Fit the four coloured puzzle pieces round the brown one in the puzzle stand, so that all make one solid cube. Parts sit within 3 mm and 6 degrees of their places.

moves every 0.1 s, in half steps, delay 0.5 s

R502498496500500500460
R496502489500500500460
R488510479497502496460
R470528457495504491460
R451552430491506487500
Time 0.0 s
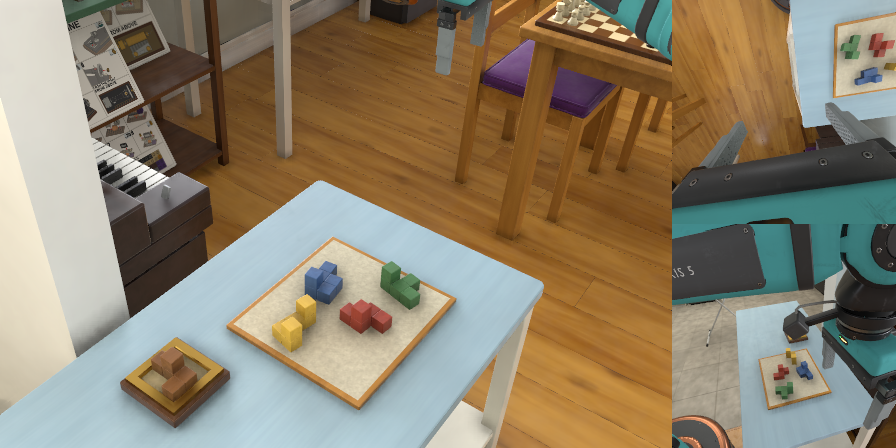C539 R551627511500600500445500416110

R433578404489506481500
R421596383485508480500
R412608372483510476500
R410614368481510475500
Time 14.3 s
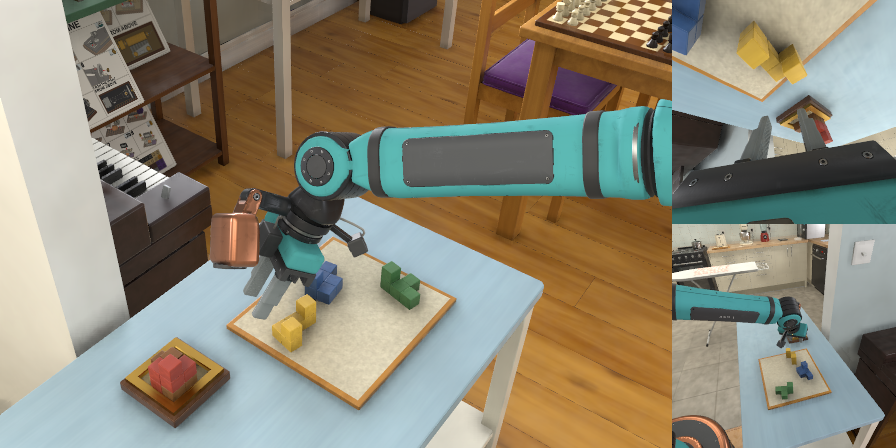C539 R480682435460591488523497403037

R609500574470580433500
R601510568465576439500
R582514555466564451500
R563510541472550462500
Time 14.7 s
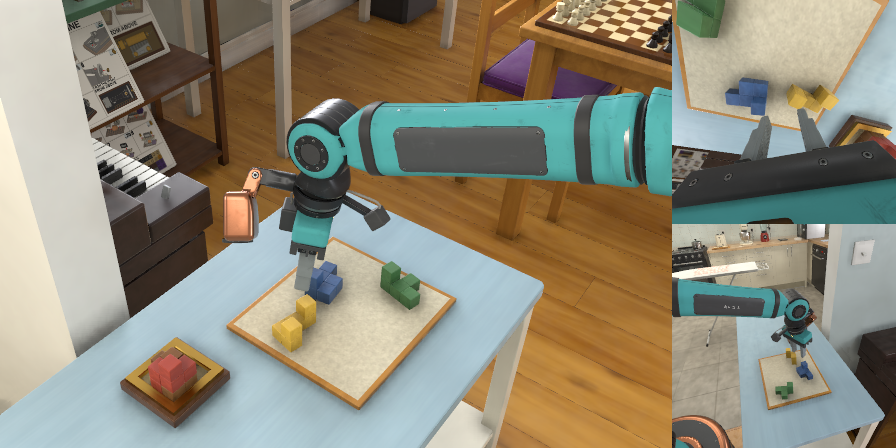C539 R497682449496600498477497403037

R539502525481532475500
hold
R509498504
hold
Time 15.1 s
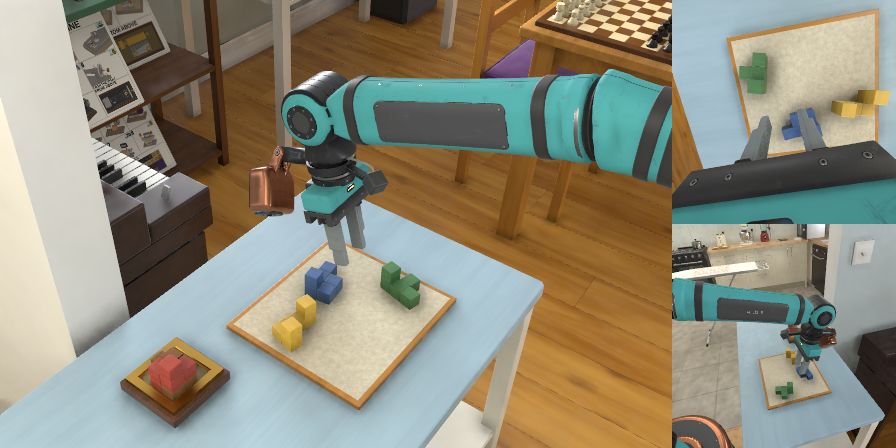C539 R514683461525594478438498422037

hold
R503498499
hold
hold
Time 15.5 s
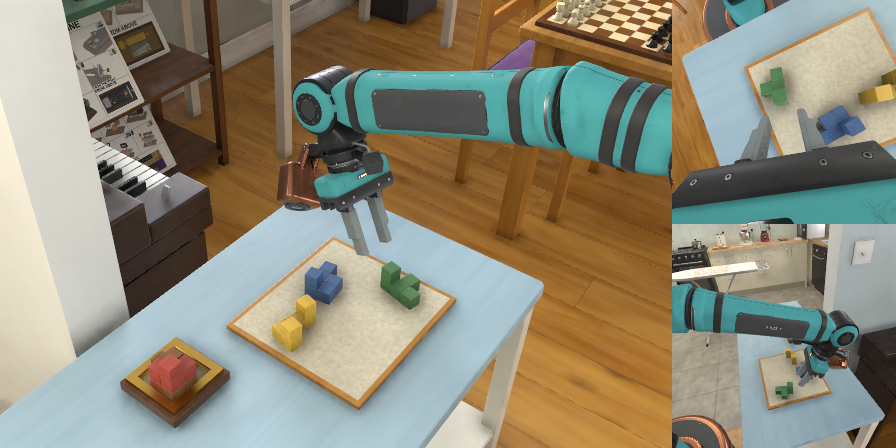C539 R520684465532587463424500434037

hold
hold
R504502497500502500500
R505510494
R510524487
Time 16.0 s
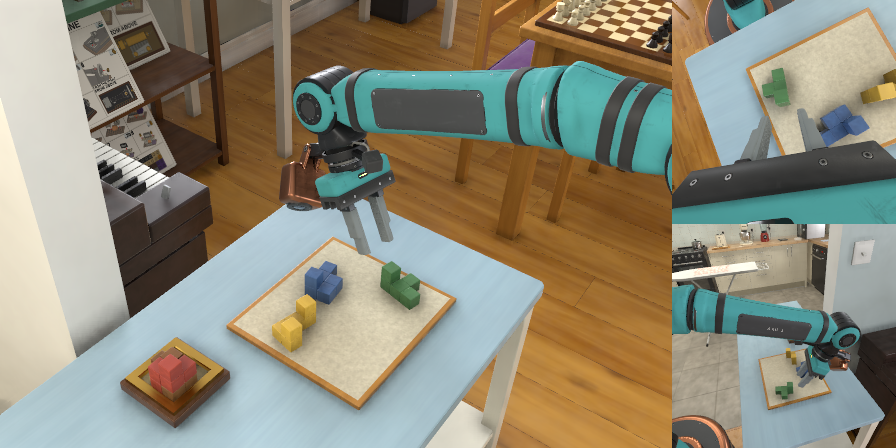C539 R520684465533587463424500435037

R516536481
R520546476499500502500
R521550475
R519546478
R516538481
hold
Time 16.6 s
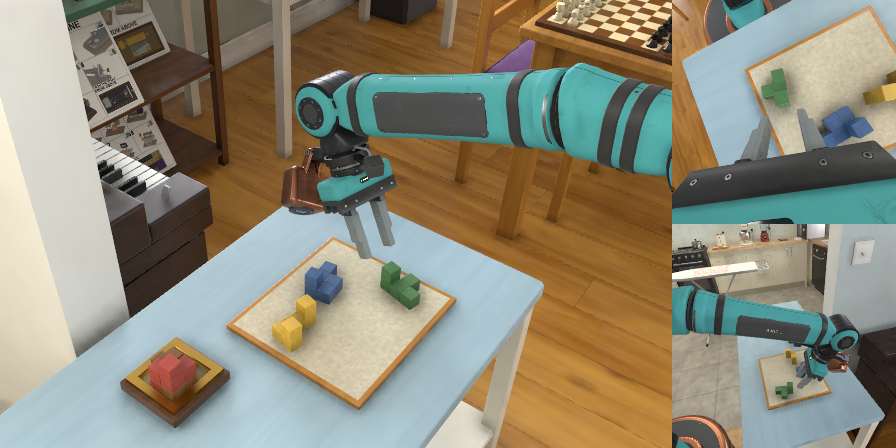C539 R521687464532587462424500435037

hold
R504502497
hold
R501500498500500500473
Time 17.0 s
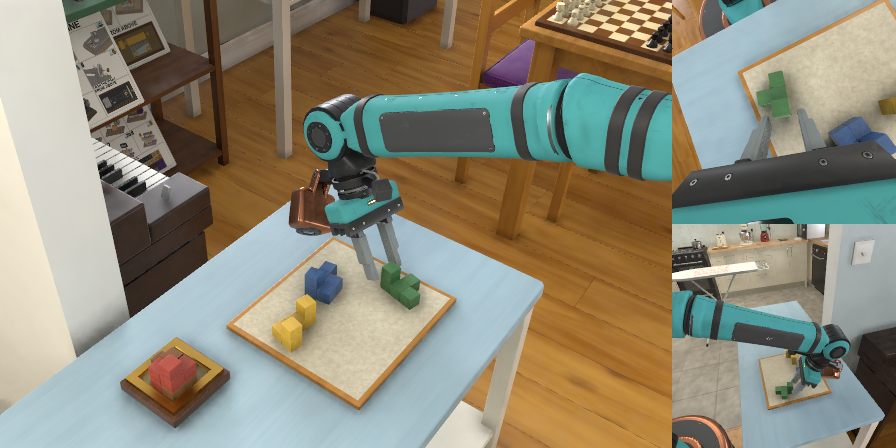C539 R524695461532587462424500435037

R501498498
hold
hold
R501494498
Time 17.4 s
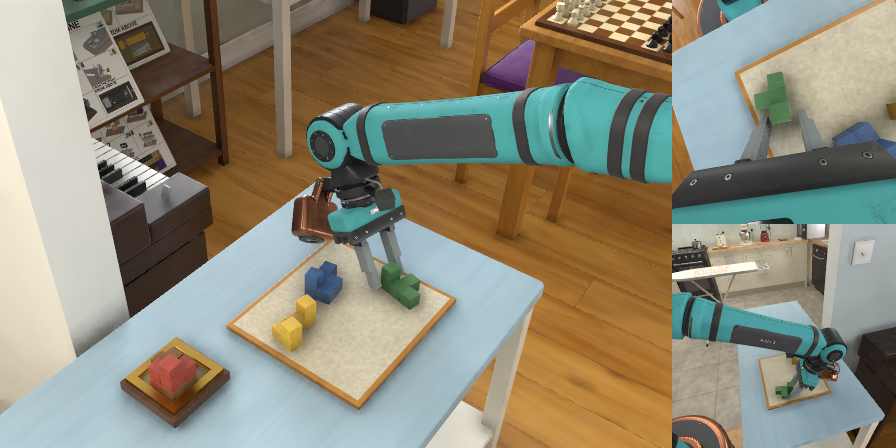C539 R525697460532587462424500435037

R501486498
R501472498
R501458498
R501452498
R501456498
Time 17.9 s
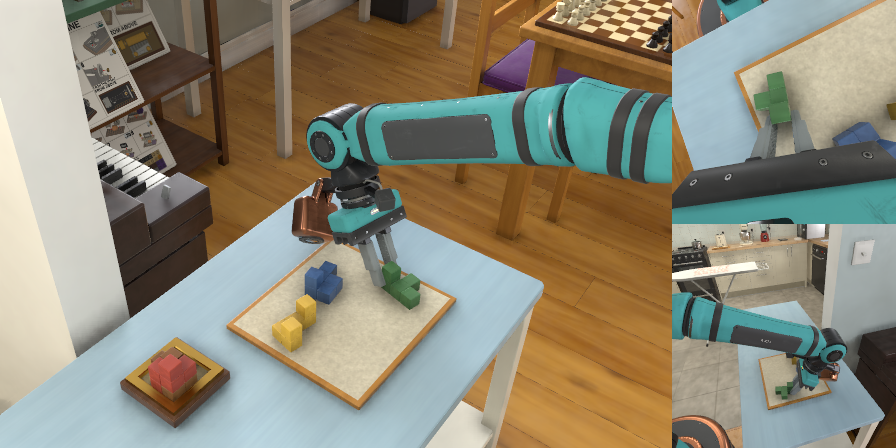C539 R525697460532587462424500435021

R501468498
hold
hold
hold
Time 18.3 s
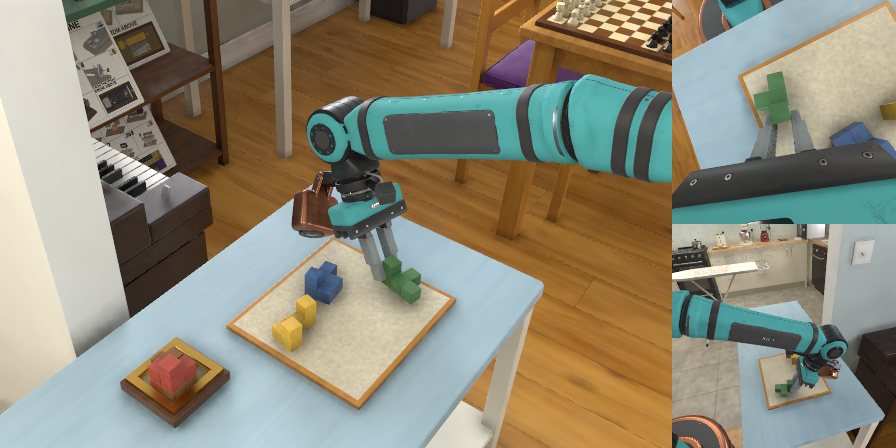C539 R525692460532587462424500435021

hold
R501486498
R501470498
R503440499
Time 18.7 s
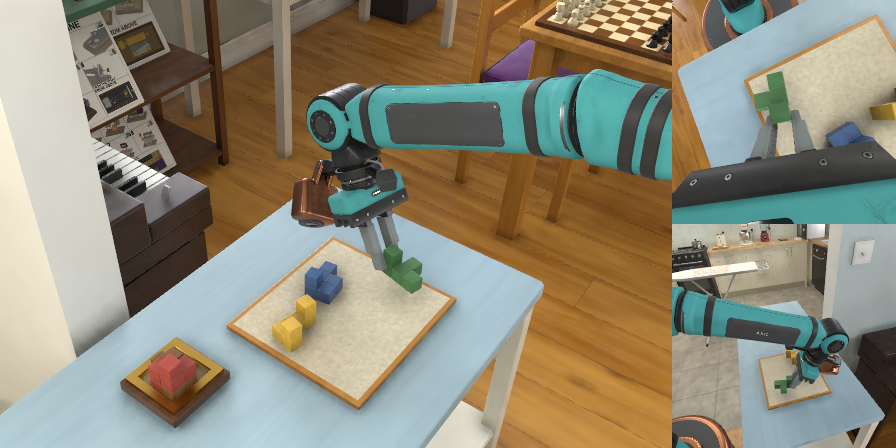C539 R525688460532587462424500435021

R501414498502500501500
R493398492505500503500
R477398483511498510500
R448422464524494520500
R417448447536492531500
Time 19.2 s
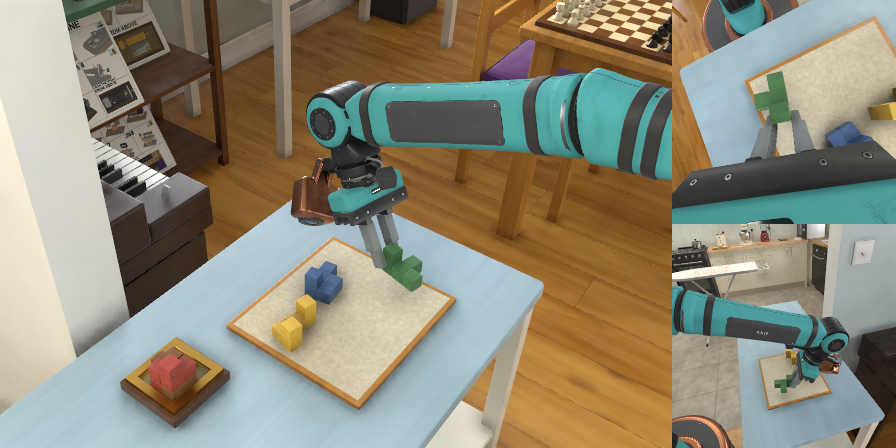C539 R524686460532587462424500435021

R388474429546490542500
R368490419554490550500
R356496412557488556500
R350498411558488561500
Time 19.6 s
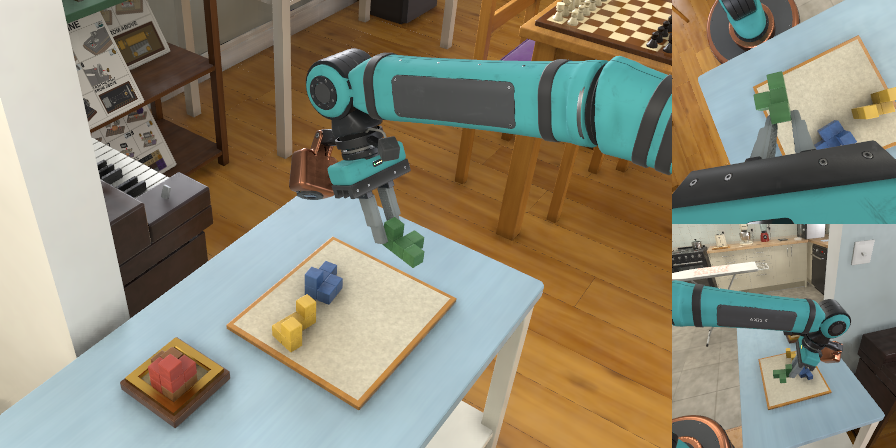C539 R523671459530589465424500435021

R349496408559486563500
R346494409558486565500
R347490407558486565500
R347486407555486566500
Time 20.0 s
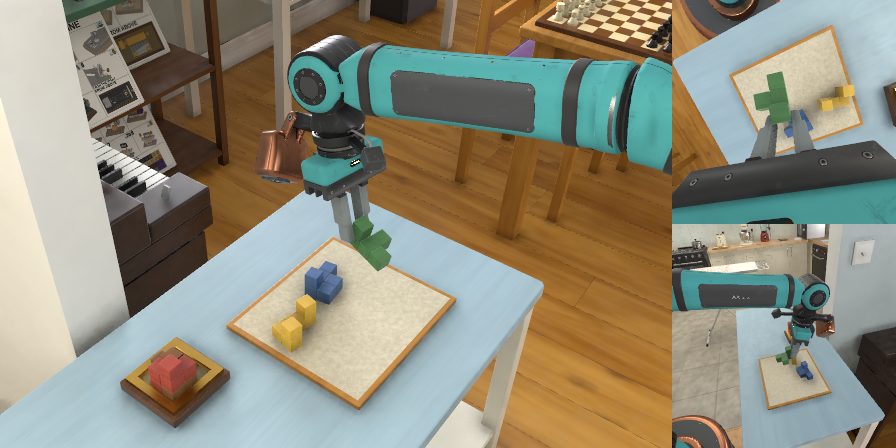C539 R506667448511599490428501431021

R351484407551486564500
R358482408550486563500
R369484411545486559500
R380488416540486555500
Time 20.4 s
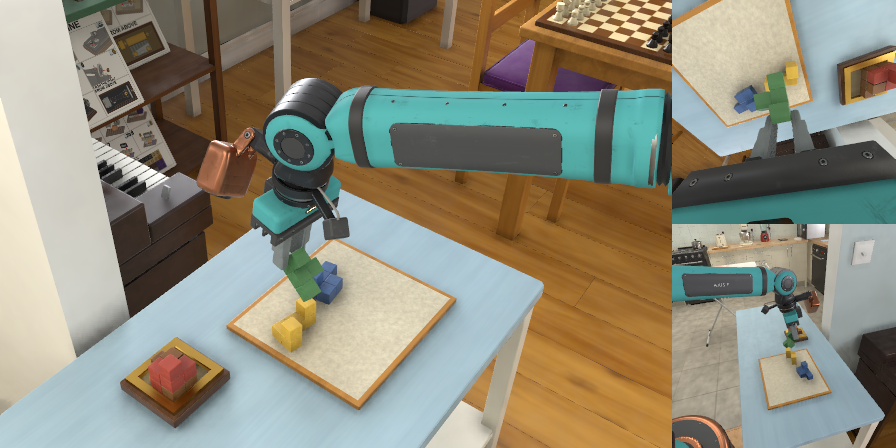C539 R482667434479596521432501427021

R406504431530488543500
R435524449520490532500
R464530469511494519500
hold
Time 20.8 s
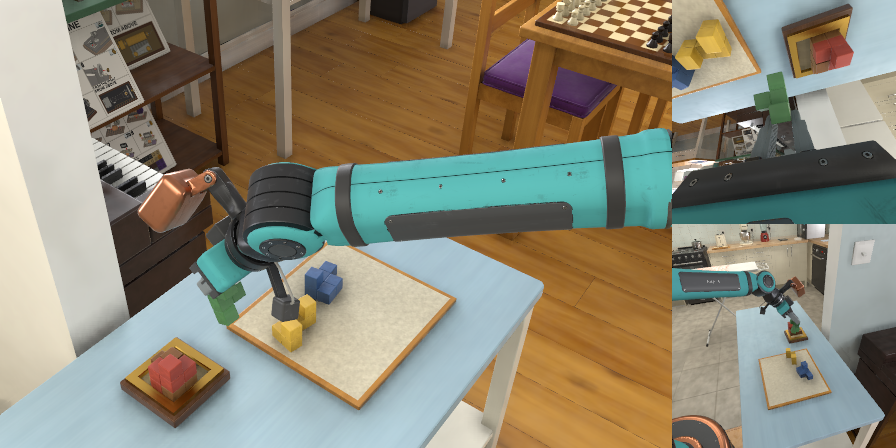C539 R459665421449574544436501423021

hold
hold
hold
hold
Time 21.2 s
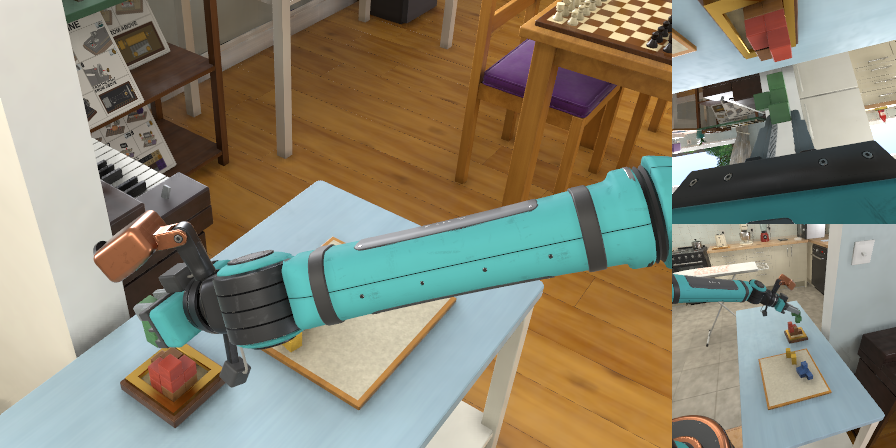C539 R445666411432553551440500420021

hold
hold
hold
hold
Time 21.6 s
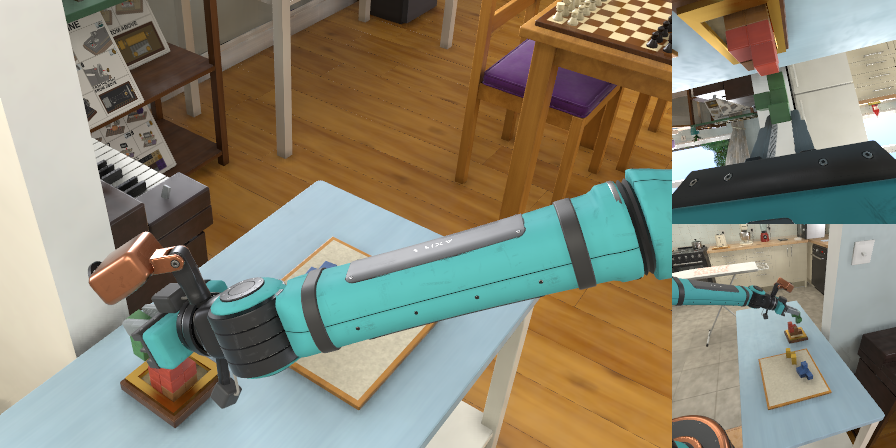C539 R443668409430550551441500419021

hold
R504496502
R503496504
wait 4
R504498502
hold
R504502502501500503500
R504506500
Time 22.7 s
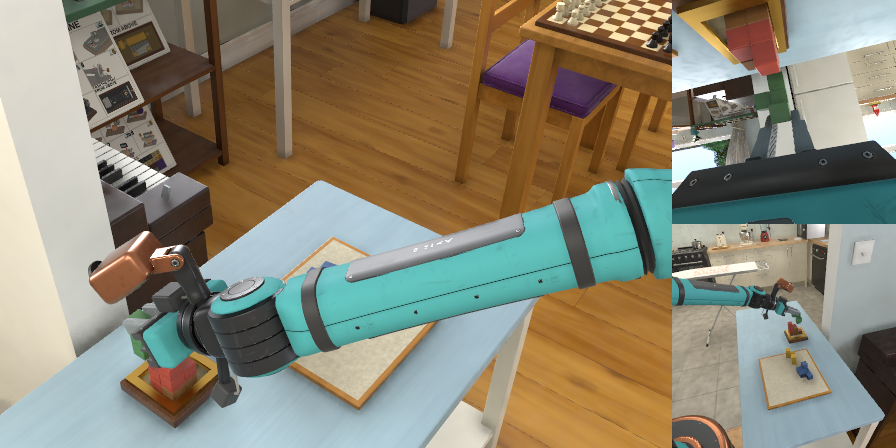C539 R443668410430550551441500419021

R504508500
R504510500
R502512501
R502512501
R502512501
R504512502
R504512502
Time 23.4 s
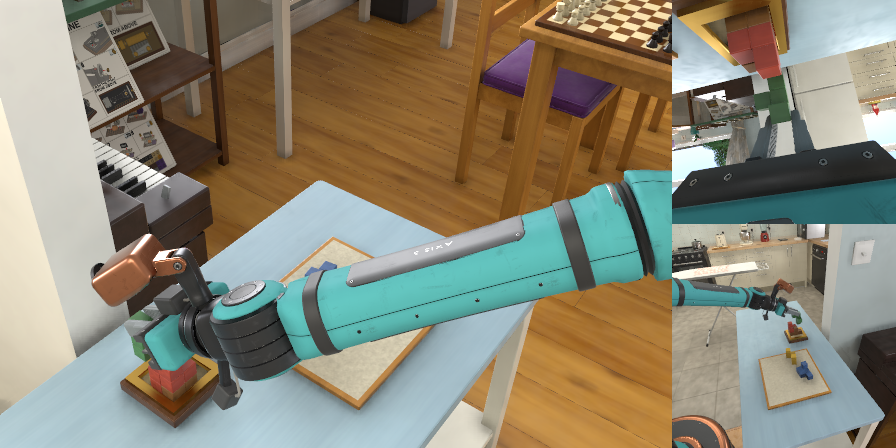C539 R443670410430549551441500419021

R504512502
R502512501
R502512501
R502512501
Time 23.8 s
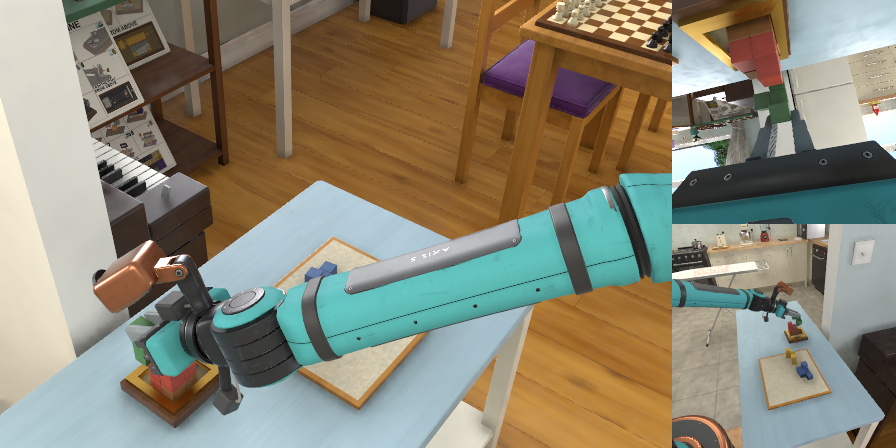C539 R443672410430549551441500419021

R503512499
R504512500
R504512500
R504512500
